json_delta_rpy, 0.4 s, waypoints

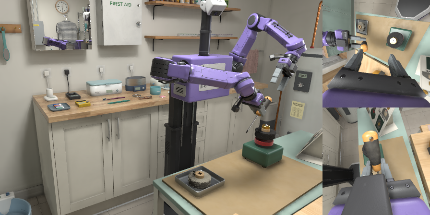R 486 -55 308, 1 71 -71, 100 -2 0, 28. L 468 94 416, -1 -54 -84, 1 84 -54, 73. Base. Camera 1137 -1088 657, -77 56 -29, 58 81 2

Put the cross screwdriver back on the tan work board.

{"right": {"position": {"x": 0.2, "y": 0.2, "z": 0.1}, "grip": 0.00}, "left": {"position": {"x": -27.0, "y": 73.7, "z": 17.1}, "rotation": {"roll": 15.3, "pitch": 0.3, "yaw": -0.1}, "grip": 0.90}}
